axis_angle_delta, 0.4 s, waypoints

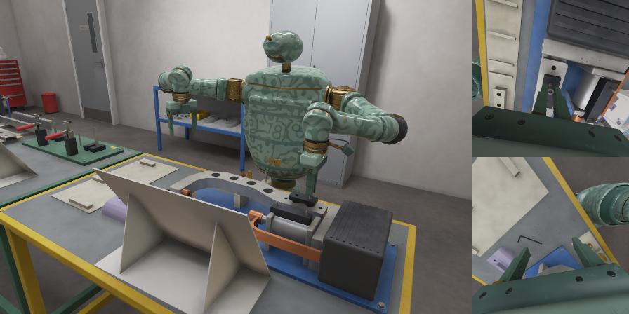R 418 -301 207, 0 0 -100, -87 50 0, 84. L 554 255 145, 1 0 -100, 100 -6 1, 12. Base. Camera 1356 419 545, -83 -43 -36, -46 89 2

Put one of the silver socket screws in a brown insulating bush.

right position: 0.0 0.0 0.0
left position: 0.0 0.0 -1.0; rotation: -0.28 0.96 0.07 0.3; gripper: 0.0
base: 0.0 0.1 0.0
